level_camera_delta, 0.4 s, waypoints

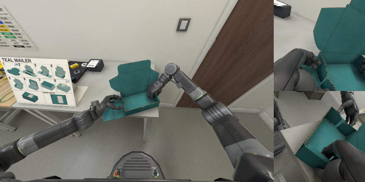R 123 511 394, 5 100 2, -93 5 -37, 3, tips 14 39 123, 20 58 124, 5 57 123, -12 56 121, -27 59 109. L -108 484 332, 82 51 27, 31 0 -95, 60, tips 15 -10 125, 20 -87 126, 4 -83 125, -13 -103 122, -27 -88 109. Base. Camera 1383, 0 75 67, 100 0 0

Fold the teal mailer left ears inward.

R499503499500500500497t502527487i500491497m499489494r501495498l500500500 L513500502499493502490t501494499i501507500m500500500r500499499l500499500 B500500500
